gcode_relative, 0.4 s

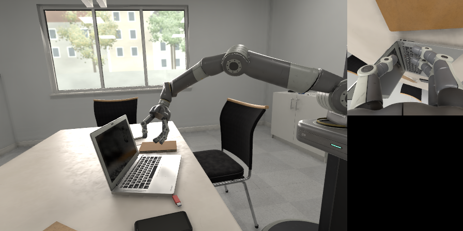R 744 -359 825, 44 34 -83, -87 40 -30, 35, tips 0 -33 176, 30 25 178, 0 25 178, -30 68 178. Camera 750 570 1120, -14 -97 -20, -99 15 -5

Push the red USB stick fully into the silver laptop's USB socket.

G91 G1 X0.4 Y-0.1 Z-0.1 A0.0 B0.0 C0.0 S29.2
M100 (thumb) 0.0 2.6 1.9
M100 (index) 0.0 3.2 1.0
M100 (middle) 0.0 3.2 1.0
M100 (ring) 0.0 -12.8 -0.2
